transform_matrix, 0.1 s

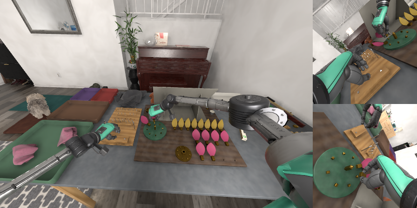R 607 -174 68, 25 -4 -97, 21 98 2, 1, tips 15 35 123, 16 58 126, 7 45 62, -11 43 56, -22 42 51. L 545 74 80, 33 -25 -91, -72 55 -42, 15, tips 15 -31 125, 21 -62 126, 4 -62 126, -12 -62 122, -28 -65 109. Base. Camera 109 -26 591, 76 -25 -60, -30 -95 2
right matrix: -0.944 0.214 0.251 0.607 0.211 0.977 -0.039 -0.174 -0.253 0.016 -0.967 0.068; gripper: 0.001; thumb: 0.015 0.035 0.123; index: 0.016 0.058 0.126; middle: 0.007 0.045 0.062; ring: -0.011 0.043 0.056; little: -0.022 0.042 0.051
left matrix: -0.609 -0.719 0.335 0.545 -0.793 0.555 -0.252 0.074 -0.005 -0.419 -0.908 0.080; gripper: 0.015; thumb: 0.015 -0.031 0.125; index: 0.021 -0.062 0.126; middle: 0.004 -0.062 0.126; ring: -0.012 -0.062 0.122; little: -0.028 -0.065 0.109
base: 0.000 0.000 0.000

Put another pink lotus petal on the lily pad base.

right matrix: -0.942 0.214 0.258 0.607 0.211 0.977 -0.041 -0.175 -0.260 0.016 -0.965 0.061; gripper: 0.000; thumb: 0.021 0.068 0.107; index: 0.023 0.023 0.106; ring: -0.011 0.043 0.055
left matrix: -0.609 -0.719 0.335 0.545 -0.793 0.555 -0.252 0.074 -0.005 -0.419 -0.908 0.081; thumb: 0.015 -0.032 0.125; middle: 0.004 -0.062 0.125
